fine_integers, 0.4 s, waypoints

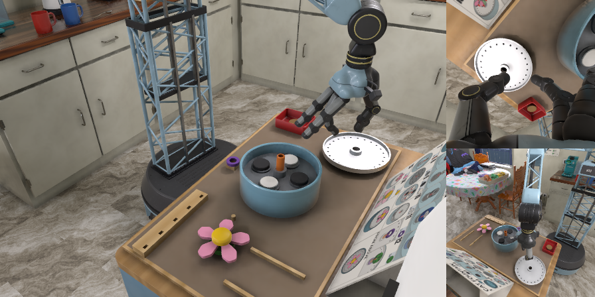R 815 -135 133, 0 0 -100, -59 -81 0, 42, tips 0 -34 176, 30 125 157, 0 32 178, -30 123 159. Camera 1179 -950 666, -59 57 -58, 71 70 -4
81492,-13481,13338,29859,-9764,-53,4243,0,-3417,17618,3035,12464,15704,0,3156,17826,-3034,12273,15882

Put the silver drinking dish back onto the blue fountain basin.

82866,-8218,8855,29875,-9763,-17,4247,0,-3411,17606,3034,12413,15724,0,3088,17817,-3034,12471,15696
